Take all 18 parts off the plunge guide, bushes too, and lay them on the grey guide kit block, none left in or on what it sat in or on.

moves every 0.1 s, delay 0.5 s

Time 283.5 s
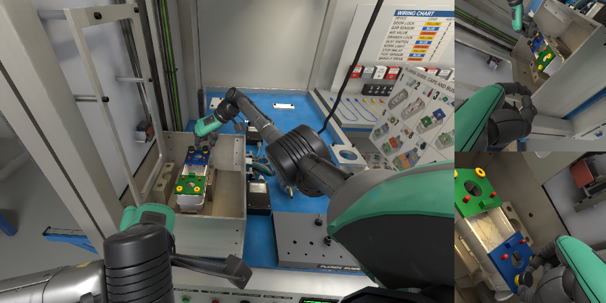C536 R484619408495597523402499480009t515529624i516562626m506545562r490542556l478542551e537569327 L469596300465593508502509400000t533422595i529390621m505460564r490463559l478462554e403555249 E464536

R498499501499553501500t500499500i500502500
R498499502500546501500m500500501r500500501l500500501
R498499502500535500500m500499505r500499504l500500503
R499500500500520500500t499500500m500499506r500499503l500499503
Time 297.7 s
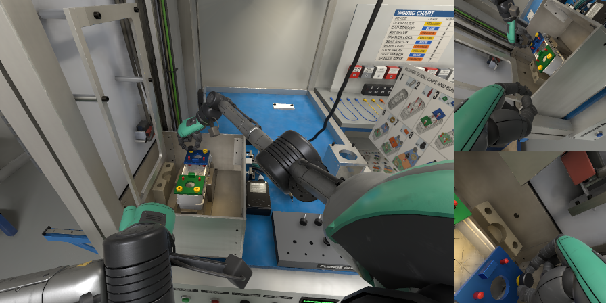C536 R471620409498597526400500493009t516530624i515562625m506544566r490541558l479541553e531568327 L469595300465593508502509400000t533422595i529390621m505460564r490463559l478462554e403555249 E464536

R499500500499540501500t500499500i499502500
R499499501494544503500t500498500i500503500
R500499504487543509500
R502499504483540515500
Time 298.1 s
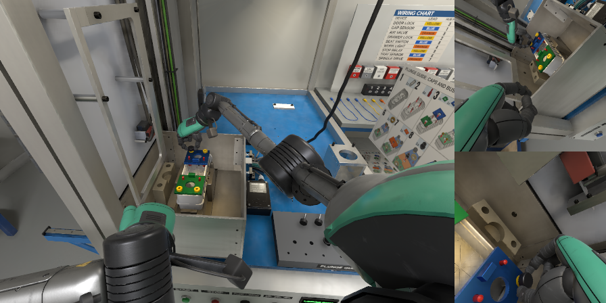C536 R471620409503596527400500510012t516527625i515563625m506544566r491540558l479541553e535574325 L469595300465593508502509400000t533422595i529390621m505460564r490463559l478462554e403555249 E464536

R504500503484540518500i500501500m500500502r500500503l500499502
R504501502488542518500t500501500r500500504
R504500500493543517500m500500502r500499503
R504500498496544517500m500500502r500500502l500500502
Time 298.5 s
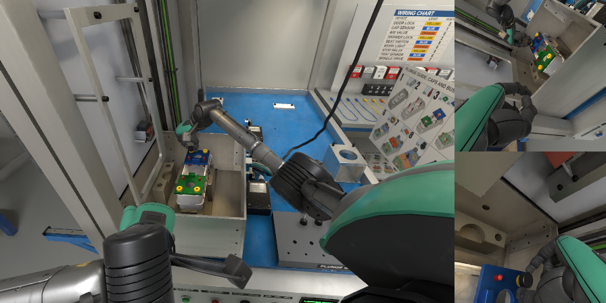C536 R470619409512598517420499560014t516526625i515566626m507544567r491540559l479541553e536579323 L469595300465593508502509400000t533422595i529390621m505460564r490463559l478462554e403555249 E464536

R503501497499545516500m500500502r500500502
R502502497501544514500t499500500m500500502
R501501497503538512500m500500502r499500502l500500502
R500501497504530509500m500500502
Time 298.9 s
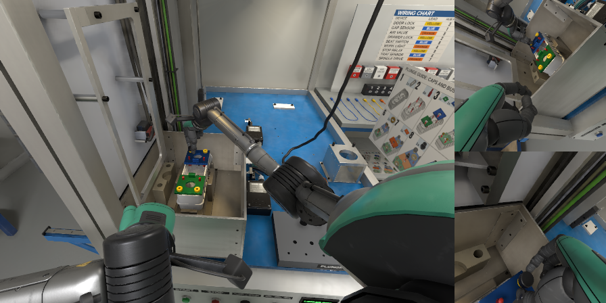C536 R471620409488599496470500595015t516526625i515567626m507544569r491540562l479540555e535583320 L469595300465593508502509400000t533422595i529390621m505460564r490463559l478462554e403555249 E464536

R500500498502518504500m500500502r500500502l500500502
R499500499r500501501
Rm499500502
Rl500499501
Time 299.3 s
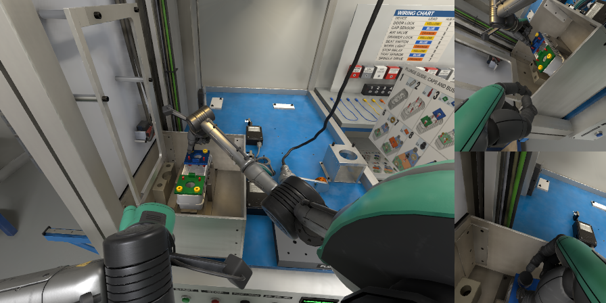C536 R472620409466593512534500594015t515526625i515567626m507544571r491540564l479540557e532590313 L469595300465593508502509400000t533422595i529390621m505460564r490463559l478462554e403555249 E464536

Rt500504500i500496500m500500501
R500500499500499500500t500506500i500494500
R500500500500498500500t500506500i500494500
R500500500500496499500t500502499i500497499
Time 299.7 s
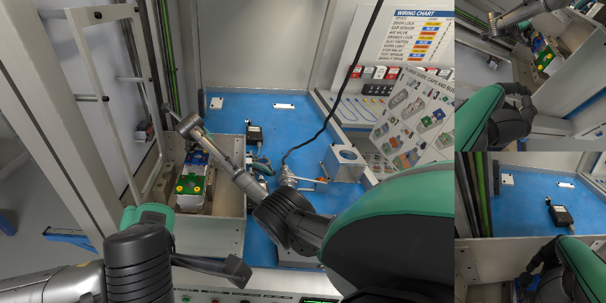C536 R472620409465591522554500584014t515526625i515567626m507544573r490540566l479540559e529591312 L469595300465593508502509400000t533422595i529390621m505460564r490463559l478462554e403555249 E464536

R500500500499492498500t501507497i501492497m500500499r500500499l501500499
R500500501498484495500t501514496i502486496m500500497r500500497l501500497
R499499502497475492500t501516495i503483494
R498498503497465489500i503484495m500500497r500500497l501500497
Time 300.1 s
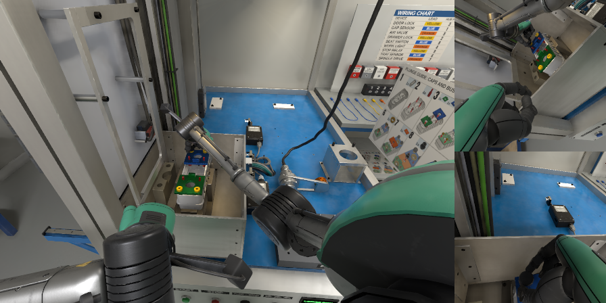C536 R471620409465591522553500585010t515529625i515564626m506544574r490540566l478539560e530591312 L469595300465593508502509400000t533422595i529390621m505460564r490463559l478462554e403555249 E464536

R497499503499457486500m500500497r500500497l501501497
R496499502502455484500m500500497
R496499500504455483500m500500497r500500497l500500498
R496500499507456482500m500500497l500500498
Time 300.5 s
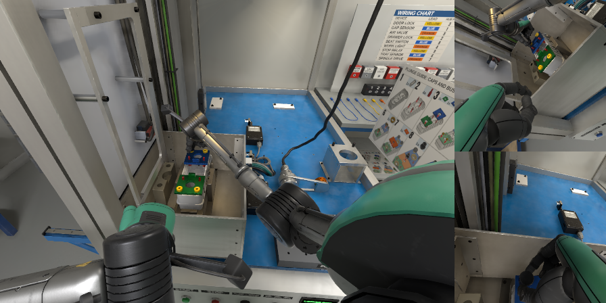C536 R471620409468594511531500595008t516531624i515563625m507544572r490540564l479539558e532589314 L469595300465593508502509400000t533422595i529390621m505460564r490463559l478462554e403555249 E464536

R495500498511456483500m500500497r500501497l500500498
R496501497514456485500
R498501496514456488500m500500497r500501498l500501498
R499502497511454493500
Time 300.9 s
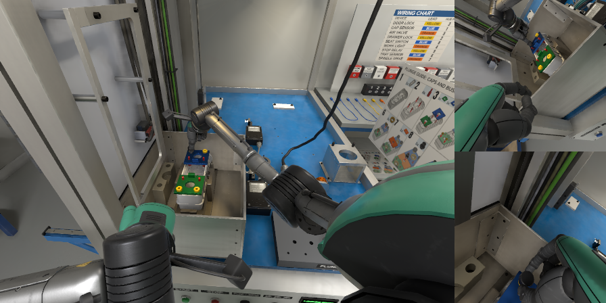C536 R471620409490599497467500594008t516531624i516563625m507544568r490540560l479540555e534582320 L469595300465593508502509400000t533422595i529390621m505460564r490463559l478462554e403555249 E464536

R500501498506454498500
R501501499503460500500m500501499r499501499l500501499
R500501499503469500500
R500501499502483500500
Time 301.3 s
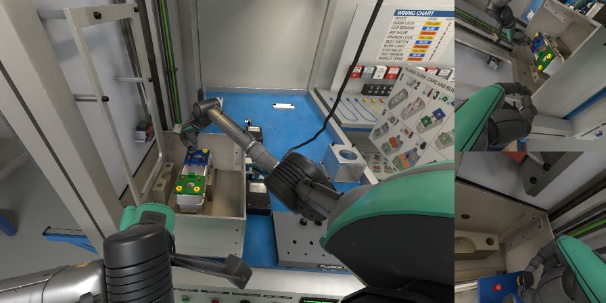C536 R470620409510598516416500554008t515530624i516563625m507544565r490541558l479540552e536578323 L469595300465593508502509400000t533422595i529390621m505460564r490463559l478462554e403555249 E464536

R499501499500494500500
hold
hold
R499499500500504500500t501513497i501489497r500501500
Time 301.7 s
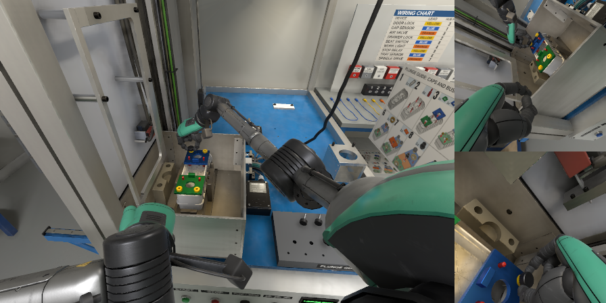C536 R471620409500597526400500498009t515530624i516562625m507545563r490542556l478541551e532570326 L469595300465593508502509400000t533422595i529390621m505460564r490463559l478462554e403555249 E464536

R499498500501510500500t500504499i500496499
R499498500501522499500t500499500i500501500r500499500
R499498500501533499500t500499500r500499500
R499499501499540501500t500499500i500502500
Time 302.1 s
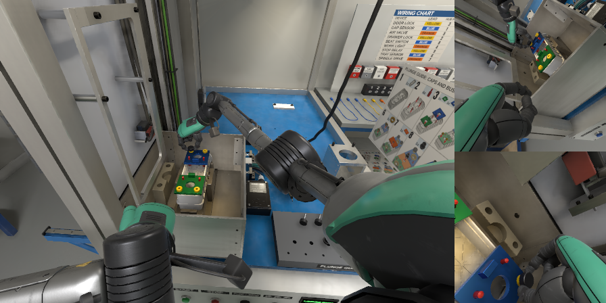C536 R470620409498597526400500493009t515530624i516562625m507545563r490542556l478541551e530568327 L469595300465593508502509400000t533422595i529390621m505460564r490463559l478462554e403555249 E464536

R499499501495543504500t500498500i500502500
R500499503488543509500i500502500
R501500504483541514500t500499500
R503500503485541517500i500502500m500499505r500499502l500500503
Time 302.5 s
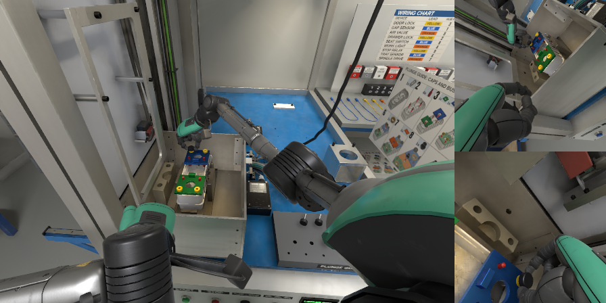C536 R471620409507596526403501523012t515527625i516563625m507545563r490542556l478541551e536576324 L469595300465593508502509400000t533422595i529390621m505460564r490463559l478462554e403555249 E464536

R504500501489542517500m500498507r500499506l500499503e504510494
R505500500493543517500i499501500m500498508r500499505l501498506
R504500499496544517500m500500503l500499503
R503501497499544516500m499500502r500500502l500500502
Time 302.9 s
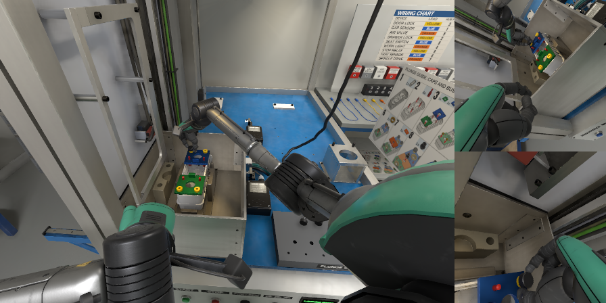C536 R471619409505600505436499576015t515526624i516566625m507545563r490542556l478541551e535579322 L469595300465593508502509400000t533422595i529390621m505460564r490463559l478462554e403555249 E464536

R502501496502543515500m499500502r500500502l500500502
R501501497503538512500r500500502
R500501497503530509500m500500502r500500502
R499500498502517504500m500501502r500500502l501500502
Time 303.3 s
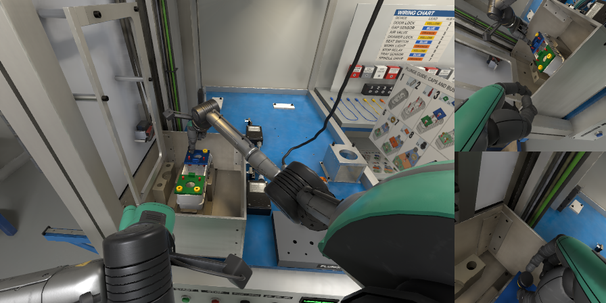C536 R471619409478598499495500600014t515526624i515567625m507543571r490540562l478540556e536584319 L469595300465593508502509400000t533422595i529390621m505460564r490463559l478462554e403555249 E464536

R499500499501506501500r500500502
hold
hold
R500500500499499499500t500503500i500497500
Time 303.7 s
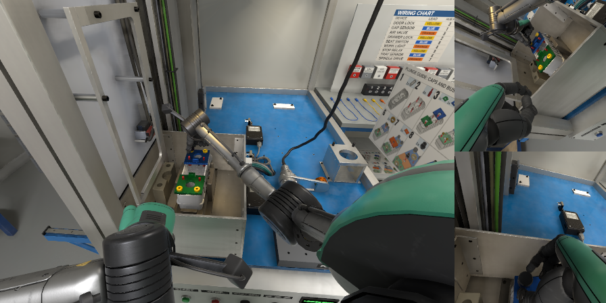C536 R472619409465591520549500587014t515526624i515567626m506543572r490540564l478540558e532590313 L469595300465593508502509400000t533422595i529390621m505460564r490463559l478462554e403555249 E464536

R499500500499498499500t500506500i500495500
R499500500499496499500i500494500
R500500500499492498500t500502500i500494500
R500500501498484495500t501505498i501493498
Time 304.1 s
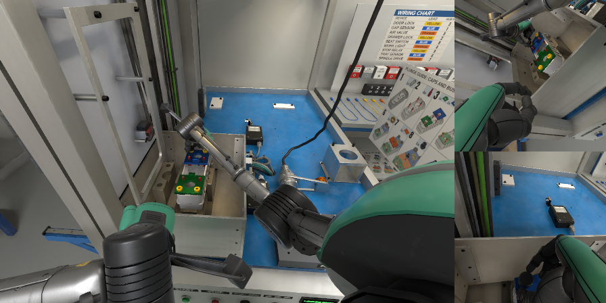C536 R472619409465591522553500585015t515526624i515567626m506543574r490540566l479540559e530591312 L469595300465593508502509400000t533422595i529390621m505460564r490463559l478462554e403555249 E464536

R499500502497475493500t501511497i502488496m500500497r500500497l500500498
R498499503497465489500t501516495i503484494
R497499502498457486500m500500497r500500497l501500497
R496499501501455484500t501516495i503484495m500500497r500500497
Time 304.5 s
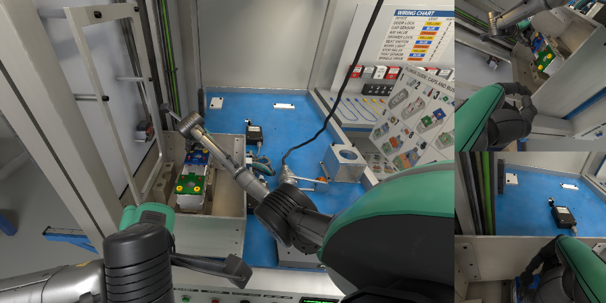C536 R471619409465592519547500588010t515529625i515564626m506544574r490540566l479540559e531590313 L469595300465593508502509400000t533422595i529390621m505460564r490463559l478462554e403555249 E464536

R495499500504455483500m500500497l501501498
R495500499508456483500i502484495m500500497r500500497l500500498
R495500498511456483500
R497501497513456485500m500500497r500501497l500500498
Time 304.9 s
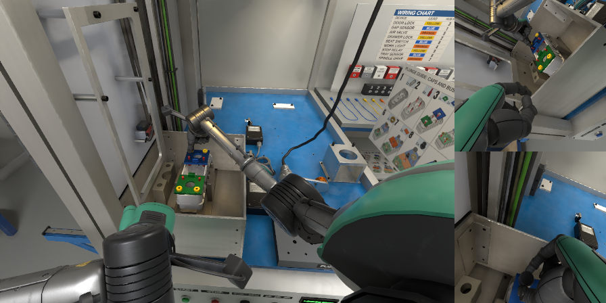C536 R471620409477597499500501600008t515531624i516563625m506544571r490540563l479540557e534585318 L469595300465593508502509400000t533422595i529390621m505460564r490463559l478462554e403555249 E464536

R498501496514456489500
R499501497511454494500m500500497r500501498l500501498
R500501498506454498500
R501501498503460500500m500501498r500501498l500501498
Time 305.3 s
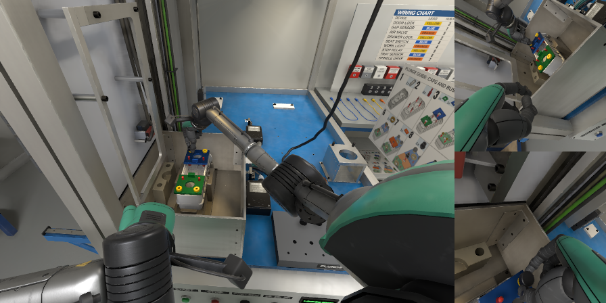C536 R470620409504600503438500578008t515531624i515563625m506544568r490540560l479540555e534578323 L469595300465593508502509400000t533422595i529390621m505460564r490463559l478462554e403555249 E464536

R500501499503470500500
R499501499502483500500
Ri502486495m500500499r499501499
hold
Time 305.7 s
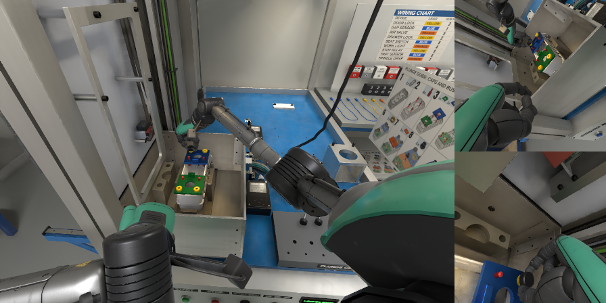C536 R470620409506597522402501522008t515530624i515562625m506544565r490541558l478541552e534574325 L469595300465593508502509400000t533422595i529390621m505460564r490463559l478462554e403555249 E464536

hold
R499499500500504500500t500509498i501493498
R499498500501510500500t500499500i500500501r501500500
R499498500503521499500i500501500
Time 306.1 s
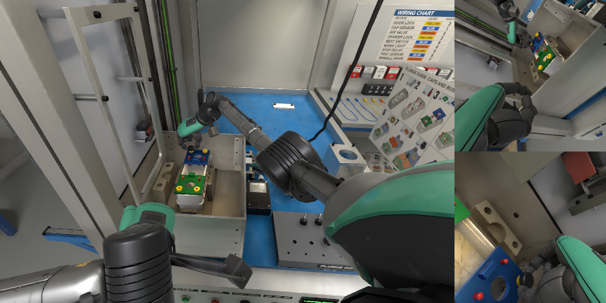C536 R470620409499597526400500493009t515529624i515561625m506545563r490542556l478541551e530568327 L469595300465593508502509400000t533422595i529390621m505460564r490463559l478462554e403555249 E464536

R499499500503532499500t501499500i500502500
R499499500499540501500t501499499i500502499m500500501
R499499501494544503500t501498500i500502500
R500499503488543509500i500502500
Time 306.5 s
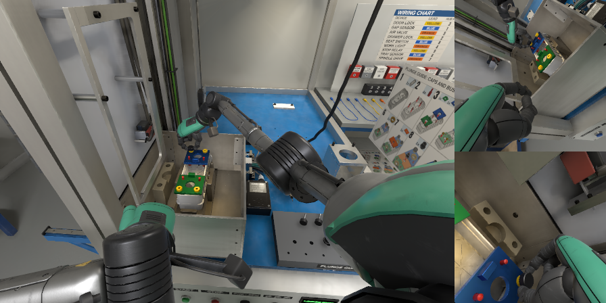C537 R470620409500597526400500500010t515528625i515562626m506545563r490542556l478541551e532571326 L469595300465593508502509400000t533422595i529390621m505460564r490463559l478462554e403555249 E464536

R502499504483540515500t500499500
R504500504484540518500t500501500i500502500m500499503r499499502l500499501
R504500502489542517500m500498504r499498506l501498505
R504501500493544517500m500497505r500499505l500499504
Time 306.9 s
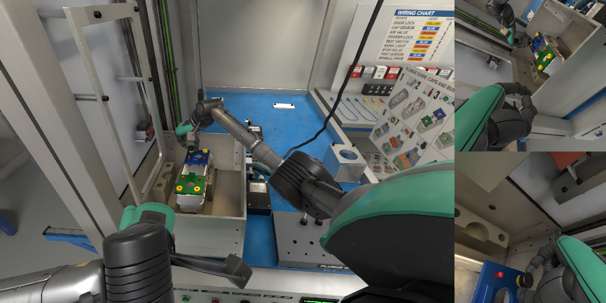C536 R470619409512598516420500560014t516526624i515565625m506545563r491542556l478541551e537578323 L469595300465593508502509400000t533422595i529390621m505460564r490463559l478462554e403555249 E464536

R503500498496544517500t499500500m500500506l500499503e503516489
R503500497499544516500r500500502l500500502
R502501497502544514500m500501504
R501501497503539511500r500500502l501500502
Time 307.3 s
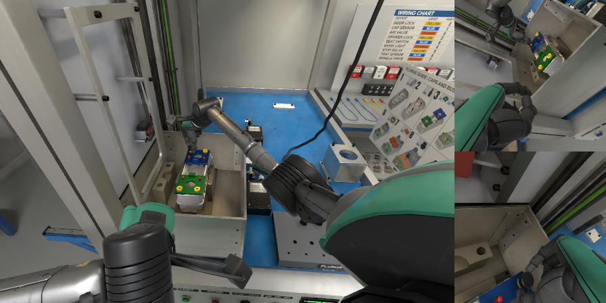C537 R471619409492600496462500592015t516526624i515567625m506544566r490541558l478540553e535581321 L469595300465593508502509400000t533422595i529390621m505460564r490463559l478462554e403555249 E464536

R500500497503530508500m500500502r500500502
R500500498502517504500r500500502l500500502
R500500499501506501500r500500502l500500502
R500500500
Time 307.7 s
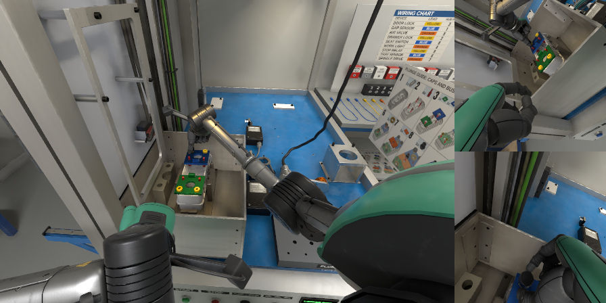C536 R471620409468594509527500596014t515526624i516568625m506543572r490541562l478540556e534588315 L469596300465593508502509400000t533422595i529390621m505460564r490463559l478462554e403555249 E464536

Rr500499501
Rt500503500i499497500
R499500499500499500500t500505500i500495500r500500501
R499500500500498500500t500505500i500495500
